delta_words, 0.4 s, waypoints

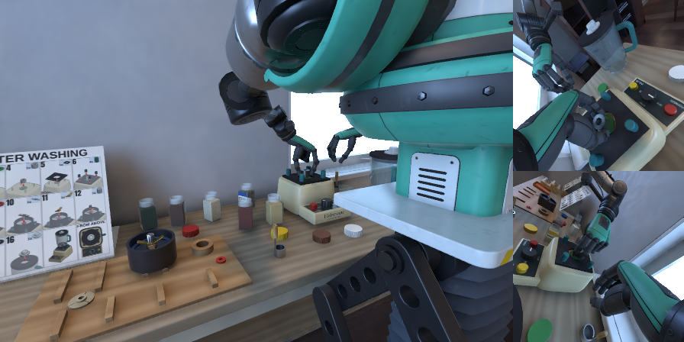R 305 193 942, -26 96 2, -96 -26 6, 10, tips 15 35 124, 21 59 125, 4 60 125, -12 60 122, -27 62 109. L 167 220 867, 0 100 0, -98 0 -20, 25, tips 17 -26 124, 25 -67 126, 7 -67 125, -10 -43 56, -22 -42 51. Base. Camera 343, -1 24 97, 100 3 0

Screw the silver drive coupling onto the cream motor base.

R right 0 open 1t500500500i500500500m500500500r500500500l500500500 L right 0 tipaway 0 open 15t499508500i499491499m500492500r500502506l500501503 B500500500
